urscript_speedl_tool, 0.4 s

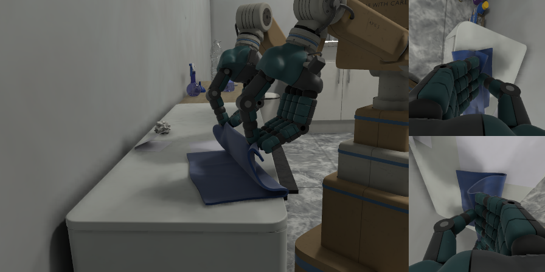R 54 186 891, -28 89 -36, 94 34 10, 0, tips 0 -14 179, 43 7 183, 14 7 183, -14 7 183, -43 7 183. L 103 182 700, -43 90 -12, -89 -44 -13, 0, tips 0 15 179, 43 -5 183, 14 -5 183, -14 -5 183, -43 -5 183. Camera 292, -1 25 97, 100 4 0

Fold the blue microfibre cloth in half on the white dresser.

speedl(in_tool([-0.012, 0.034, -0.041, -0.16, -0.02, 0.02]), a=5) # right
rq_move(255) # right
set_thumb([0.000, 0.000, 0.000]) # right
set_index([0.000, 0.000, 0.000]) # right
set_middle([0.000, 0.000, 0.000]) # right
set_ring([0.000, 0.000, 0.000]) # right
set_little([0.000, 0.000, 0.000]) # right
speedl(in_tool([0.002, -0.027, -0.045, 0.00, 0.00, 0.00]), a=5) # left
rq_move(255) # left
set_thumb([0.000, 0.000, 0.000]) # left
set_index([0.000, 0.000, 0.000]) # left
set_middle([0.000, 0.000, 0.000]) # left
set_ring([0.000, 0.000, 0.000]) # left
set_little([0.000, 0.000, 0.000]) # left
